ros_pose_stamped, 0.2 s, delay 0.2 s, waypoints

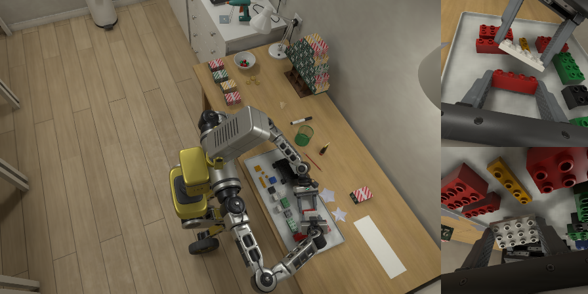R 434 -301 46, 35 58 -74, -94 25 -25, 63. L 443 -253 20, -9 -87 -49, -99 10 0, 63. Base. Camera -115 -569 1454, 14 46 -88, 97 -24 2
right_pose: {position: {x: 0.4343, y: -0.3014, z: 0.0456}, orientation: {x: -0.602, y: 0.711, z: 0.117, w: 0.344}}
right_gripper: {position: 0.0629}
left_pose: {position: {x: 0.4426, y: -0.2532, z: 0.0202}, orientation: {x: 0.577, y: -0.642, z: 0.340, w: 0.375}}
left_gripper: {position: 0.0631}
base: {forward: 0.0000, left: 0.0000, turn_left: 0.000}

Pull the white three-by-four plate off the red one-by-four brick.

right_pose: {position: {x: 0.4344, y: -0.3029, z: 0.0468}, orientation: {x: -0.603, y: 0.711, z: 0.118, w: 0.343}}
right_gripper: {position: 0.0530}
left_pose: {position: {x: 0.4436, y: -0.2531, z: 0.0206}, orientation: {x: 0.575, y: -0.641, z: 0.342, w: 0.376}}
left_gripper: {position: 0.0781}
base: {forward: -0.0003, left: 0.0001, turn_left: 0.000}
